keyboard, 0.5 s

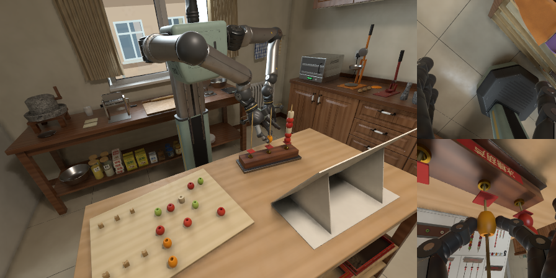R 235 462 767, 45 84 -31, 57 0 82, 21, tips 0 -20 145, 23 87 141, 0 18 146, -23 90 139. L 378 621 1216, 11 99 -13, -45 -7 -89, 126, tips 0 76 145, 23 -74 147, 0 -74 147, -23 -74 147. Base. Camera 1431, -5 50 87, 100 9 0

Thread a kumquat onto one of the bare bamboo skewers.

R> f20 z3 thumb 0 -5 1 middle 0 7 2 ring 0 -3 4
